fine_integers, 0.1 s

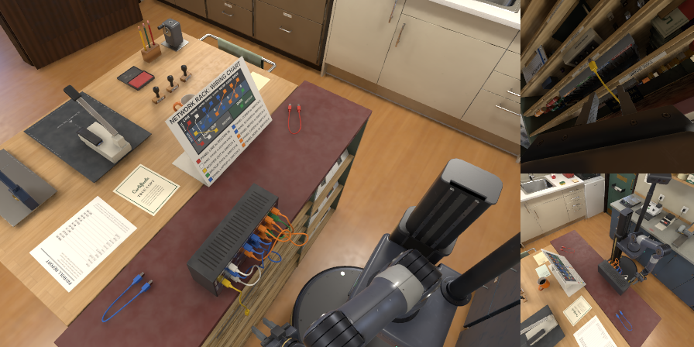R 348 -296 774, -12 -84 -53, 93 -29 24, 36. Base. Camera 567 -151 2005, -47 -33 -82, -57 82 0
34802,-29648,77412,18938,12103,-8104,3631,0,0,0

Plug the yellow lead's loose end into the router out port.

34000,-30601,76082,18746,13859,-7332,3563,-9,6,0
